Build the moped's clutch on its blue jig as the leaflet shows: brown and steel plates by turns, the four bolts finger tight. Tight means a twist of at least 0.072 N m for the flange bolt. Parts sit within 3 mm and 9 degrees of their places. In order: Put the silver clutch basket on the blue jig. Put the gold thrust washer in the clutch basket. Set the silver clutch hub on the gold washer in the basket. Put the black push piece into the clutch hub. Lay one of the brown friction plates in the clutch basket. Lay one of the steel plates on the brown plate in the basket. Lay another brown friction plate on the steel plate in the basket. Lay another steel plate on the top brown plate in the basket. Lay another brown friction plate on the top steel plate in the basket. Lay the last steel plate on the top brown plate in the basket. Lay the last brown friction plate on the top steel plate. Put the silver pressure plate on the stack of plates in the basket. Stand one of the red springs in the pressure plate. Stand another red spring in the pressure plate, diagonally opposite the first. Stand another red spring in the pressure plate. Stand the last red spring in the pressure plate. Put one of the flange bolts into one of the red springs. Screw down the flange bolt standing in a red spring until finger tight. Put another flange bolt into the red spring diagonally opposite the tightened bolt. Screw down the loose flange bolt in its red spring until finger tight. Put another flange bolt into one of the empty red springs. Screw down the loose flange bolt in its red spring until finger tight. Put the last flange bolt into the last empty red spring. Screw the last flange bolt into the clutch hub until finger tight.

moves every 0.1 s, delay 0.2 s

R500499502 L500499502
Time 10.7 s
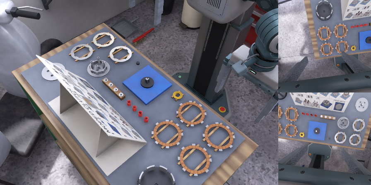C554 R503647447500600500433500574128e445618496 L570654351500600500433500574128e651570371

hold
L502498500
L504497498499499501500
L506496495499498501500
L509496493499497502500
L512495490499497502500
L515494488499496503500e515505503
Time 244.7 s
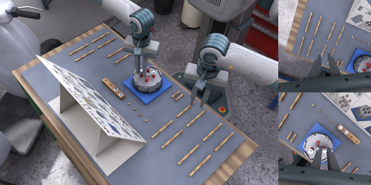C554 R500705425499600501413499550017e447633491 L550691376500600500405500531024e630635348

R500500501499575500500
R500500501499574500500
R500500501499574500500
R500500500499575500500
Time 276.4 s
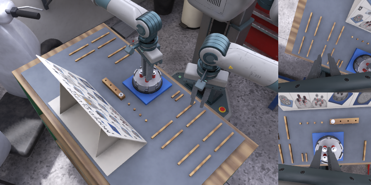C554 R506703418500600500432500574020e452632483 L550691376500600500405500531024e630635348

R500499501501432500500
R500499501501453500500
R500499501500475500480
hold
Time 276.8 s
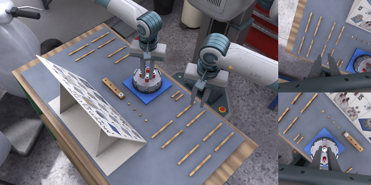C554 R506703418500600500400500508020e452630483 L550691376500600500405500531024e630635348

hold
hold
R500499502500507500500
R500499502500527500500
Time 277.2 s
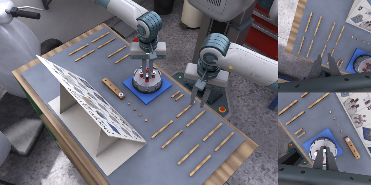C554 R506703418500600500400500500010e452630483 L550691376500600500405500531024e630635348

R500499502500549500500
R500499502500565500500
R500499502500572500500
R500499501500574500500
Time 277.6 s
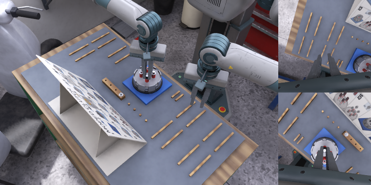C554 R506703418500600500409500541010e452631483 L550691376500600500405500531024e630635348

R500499501500574500500
R500499501499574500500
R500499501499574500500
R500499501499575500500e501502499
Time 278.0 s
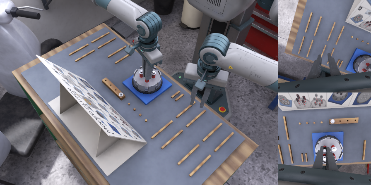C554 R506703418500600501468499595010e452633483 L550691376500600500405500531024e629635348

R500499500499575500500
R501499500499575500500
R501499500499574500500
R501499500499574500500
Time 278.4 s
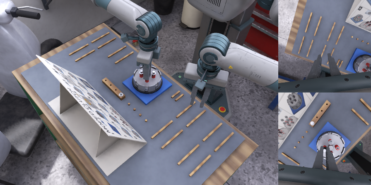C554 R506703418500600501549499587010e452633483 L550691376500600500405500531024e630635348

R500499500499574500500
R500499500499575500500
R500499500499575501500
R500499500499575501500
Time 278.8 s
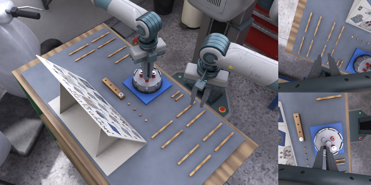C554 R506703418500600500597500523010e452635483 L550691376500600500405500531024e630635348

R500499500499574501500
R500499500499574500500e500505501
R499499500499574500500
R499499500499575500500
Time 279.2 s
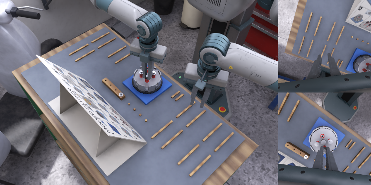C554 R506703418500600500577500436010e452637483 L550691376500600500405500531024e630635348

R499499500499575501500
R499500500499575501500
R499500500499574501500
R499500501499571501500
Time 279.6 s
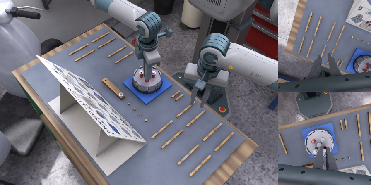C554 R506703418500600500514500401010e452639483 L550691376500600500405500531024e630635348

R499500501499551500500
R499500501500529500500e500501500
hold
hold
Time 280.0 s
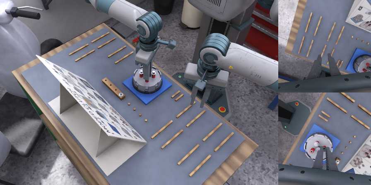C554 R506703418500600500453500412010e453641484 L550691376500600500405500531024e630635348

hold
hold
R499500501499500501514
hold
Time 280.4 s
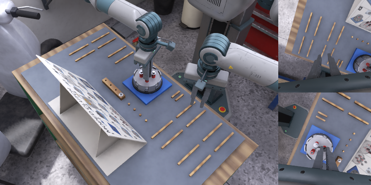C554 R506703418500600500450500413010e452641483 L550691376500600500405500531024e629635348

hold
R501498502500500500500
R501498502500487500500
R501499502500465500500
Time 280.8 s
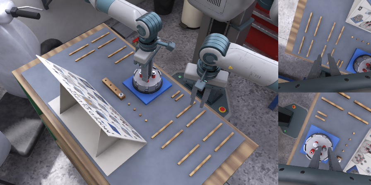C554 R506704418499600500450499413024e452641484 L550691376500600500405500531024e629635348

R500499502500445500500
R500500502500433500500
R500499501500428500500
R500499501500426500500
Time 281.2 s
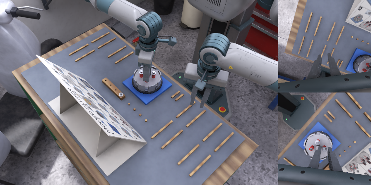C554 R506704418499600500496500400024e452639484 L550691376500600500405500531024e630635348

R500499501500426500500
R500499501500426500500
R500499501500426500500
R500499502500425500500
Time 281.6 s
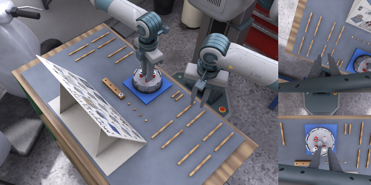C554 R506704418500600500571500429024e452637483 L550691376500600500405500531024e630635348

R500499502500425500500
R501499502500426500500
R501499501500426500500
R500499501500426500500
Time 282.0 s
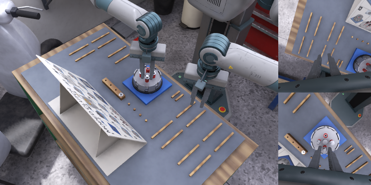C554 R506704418500600500600500505024e452636483 L550691376500600500405500531024e630635348

R500499501500426500500
R500499501500426500500
R500499501500426500500
R500499501500425500500
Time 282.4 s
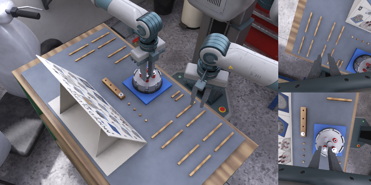C554 R506704418500600500564500577024e452634483 L550691376500600500405500531024e630635348

R500499502500425500500
R501499502500425500500
R501499502500426500500
R501499501500426500500
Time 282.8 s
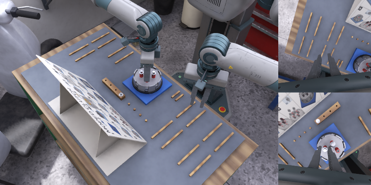C554 R506704418500600500486500599024e452633483 L550691376500600500405500531024e630635348

R500500501500426500500e501493498
R500501501500426500500
R500503502500426501500
R500504502500426500500
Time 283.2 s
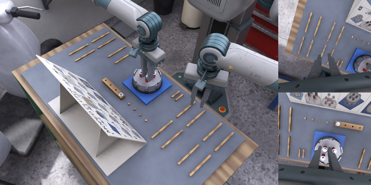C554 R507704418500600500418500557024e452631483 L550691376500600500405500531024e630635348

R500504502500426501500
R499504502500432500500
R500502501500453500500
R500501501500475500476
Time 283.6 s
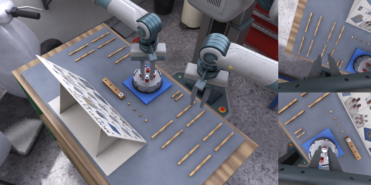C554 R506705418500600500402500479024e452631483 L550691376500600500405500531024e629635348

hold
hold
hold
R500499501500507500500
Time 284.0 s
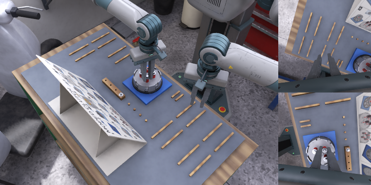C554 R506706418500600500409500459017e452631483 L550691376500600500405500531024e629635348

R500499501500527500500
R500499501500549500500
R500499501500565500500
R500499501499572500500
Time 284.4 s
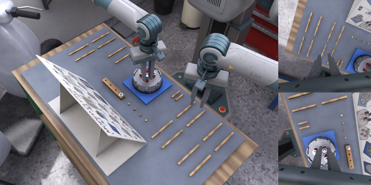C554 R506706418500600500402500481017e452631483 L550691376500600500405500531024e629635348

R501499501499574500500
R501499501499575500500
R501499501499575500500
R501500501499575500500
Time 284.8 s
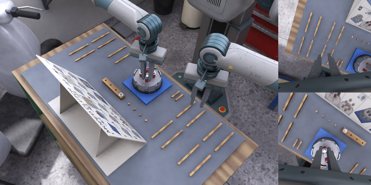C554 R506706418499600500418499558017e452633483 L550691376500600500405500531024e629635348

R501499501499574500500
R501499501499574499500e499504502
R501499501499574499500
R501500501499575500500
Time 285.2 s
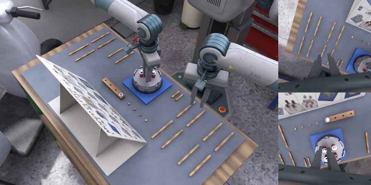C554 R506706418499600501488499599017e452635483 L550691376500600500405500531024e630635348

R501500501499575500500
R501500501499575500500
R501500500499575500500
R501500500499575500500
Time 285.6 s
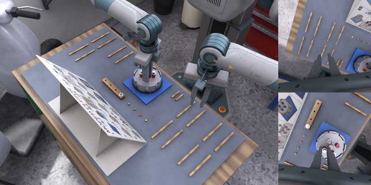C554 R506706418500600501565500576017e452636483 L550691376500600500405500531024e630635348

R501500500499575500500
R501500500499575500500
R501500500499574500500
R502500500499574501500
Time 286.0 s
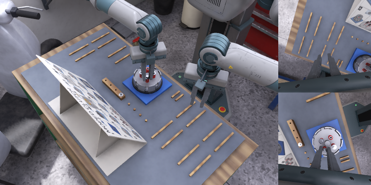C554 R506706418500600501600500502017e452639483 L550691376500600500405500531024e630635348

R502500500499574501500
R501500500499575500500
R501500500499575500500e500509502
R501500501499575500500
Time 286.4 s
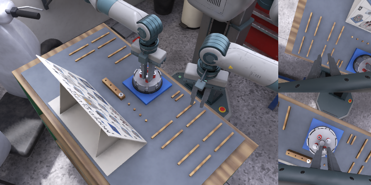C554 R507706418499600500569501428017e453641483 L550691376500600500405500531024e630635348

R501500501499575500500
R501500501499575500500
R501500501499572500500
R501500501499554500500
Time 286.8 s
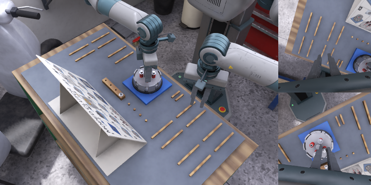C554 R507706418499600500493500400017e453644483 L550691376500600500405500531024e630635348

hold
R501500501500513499500
R501500501500505499500
hold
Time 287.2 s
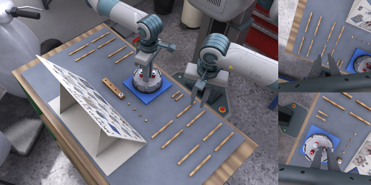C554 R507706418499600500449499414017e453646483 L550691376500600500405500531024e630635348

hold
hold
R501500501500500500515
R501500501500500500505
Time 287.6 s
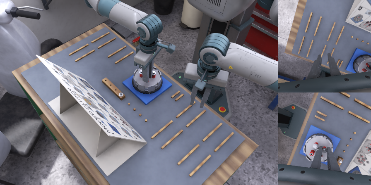C554 R507706418499600500448500415017e453646484 L550691376500600500405500531024e630635348

hold
hold
hold
R498499502
R498494502
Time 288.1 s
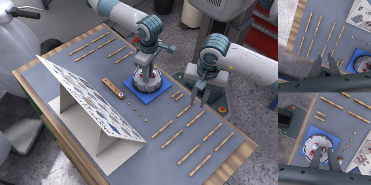C554 R507706418499600500448500415022e454646483 L550691376500600500405500531024e630635348

R498484502
R497473501500497500500
R493464499500490500500
R490465498500477500500
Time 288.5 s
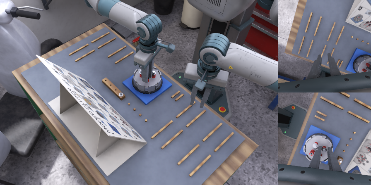C554 R506704418499600500448500415022e453644483 L550691376500600500405500531024e630635348

R489475497500458500500
R489487497500442500504e496475502
R489496497500433500500e495475504
R488499497500430500500e495479505
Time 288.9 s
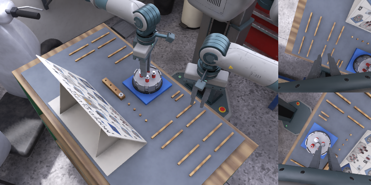C554 R503694417500600500475500403022e452637484 L550691376500600500405500531024e630635348

R488502497500430500500
R487503497500430500500
R487504496500430500500
R486504496500431500500
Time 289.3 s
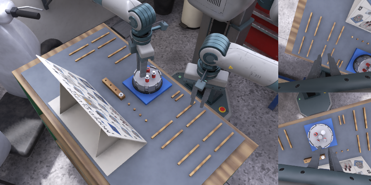C554 R499694415500600500550500413026e451632485 L550691376500600500405500531024e630635348

R486505496500431500500
R485506496500431500500
R485506496500431500500
R485506496499431500500
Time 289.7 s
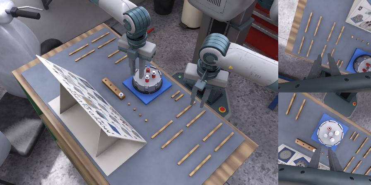C554 R495696414500600500596500472026e450632486 L550691376500600500405500531024e630635348

R485505496499431500500
R485505496500431500500
R485505496500430500500
R485505496500430500500
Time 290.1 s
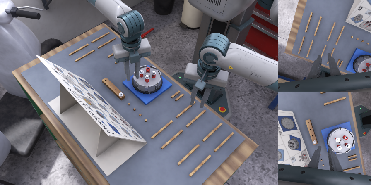C554 R490698412500600500588500547026e449632487 L550691376500600500405500531024e630635348

R485506496500431500500
R486506496500431500500
R487507496500431500500
R488507497500430500500
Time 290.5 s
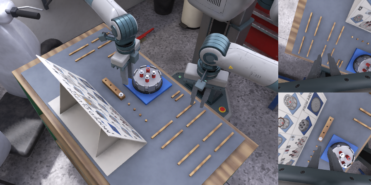C554 R485700410500600500530500595026e449633487 L550691376500600500405500531024e630635348

R488509498500435500500
R489511498500443500500
R491515498500460500500
R494519498
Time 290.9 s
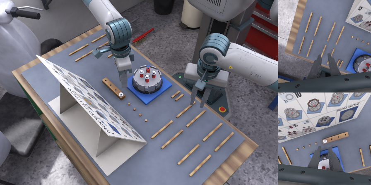C554 R481703409500600500457500590026e449634487 L550691376500600500405500531024e630635348

R496517499
R498510500499497501500
hold
hold
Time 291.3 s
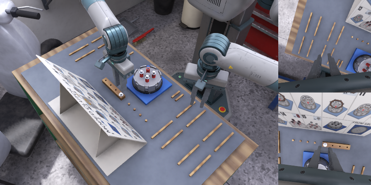C554 R479709408500600501434500576026e449636487 L550691376500600500405500531024e630635348

R500499502500500500500
hold
hold
R500507502
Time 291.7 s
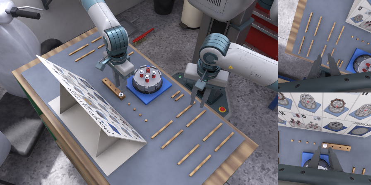C554 R479709408500600500434500575026e449636487 L550691376500600500405500531024e630635348

R500515502
R499522503
R499523502
R499520502
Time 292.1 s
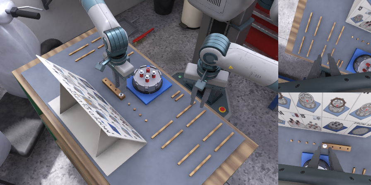C554 R479712408500600500434499575026e450639487 L550691376500600500405500531024e630635348

R499517502
R500511502
R500505502499500500474
hold
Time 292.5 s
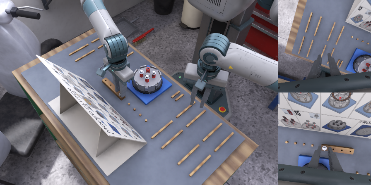C554 R479719408500600501434499575026e450642488 L550691376500600500405500531024e630635348

hold
R500499501500500500500
R500498501
R499490502
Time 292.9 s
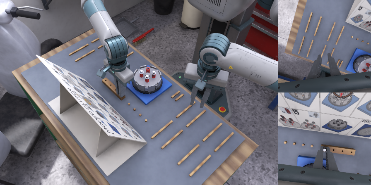C554 R479720408500600500434500575010e450643488 L550691376500600500405500531024e630635348

R499480502
R499468502
R501460503
R506451507500496500500
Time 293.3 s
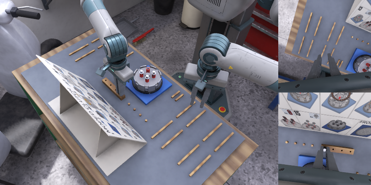C554 R478715408500600500434500575010e449640488 L550691376500600500405500531024e630635348

R510448511500491500500
R517455515500478500500
R521467518501467500500
R527480522501458500500
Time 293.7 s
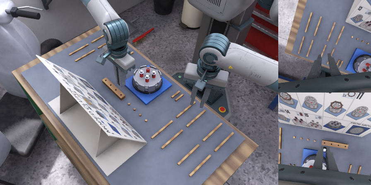C554 R481700410500600499427500569010e448631490 L550691376500600500405500531024e630635348

R531487525501454500500
R534491527501452500500
R534492528501452500500
R534492528501452499500
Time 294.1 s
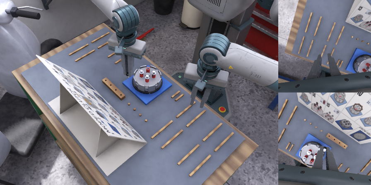C554 R490694418499600500404499526010e447628491 L550691376500600500405500531024e630635348

R534492528501452499500
R532493527500454499500
R529495525500458500500
R523502520500468500500
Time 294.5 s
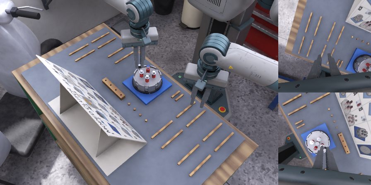C554 R501692426499600500404499473010e447627491 L550691376500600500405500531024e630635348

R516509514501478500500
R510513509501488500500e500507499
R505514505e500506499
R502512503
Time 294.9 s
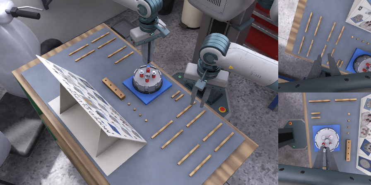C554 R507694431499600500416500446009e447628491 L550691376500600500405500531024e630635348

R500510502
R500506501
hold
hold
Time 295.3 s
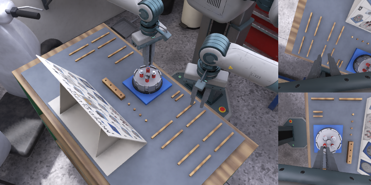C554 R507698432499600500417500444009e447630491 L550691376500600500405500531024e629636348

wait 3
R500500502
R500502502
R500504502
R501505501
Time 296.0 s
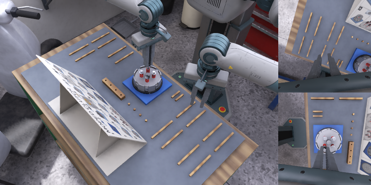C554 R507698431499600500417500444009e447630491 L550691376500600500405500531024e629636348

R501505501
R501506501
R500506501
R500506502
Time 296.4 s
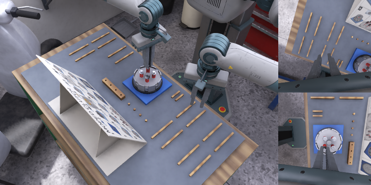C554 R507700431499600500417500444009e447632490 L550691376500600500405500531024e629636348

R500506502
R500505502
hold
hold
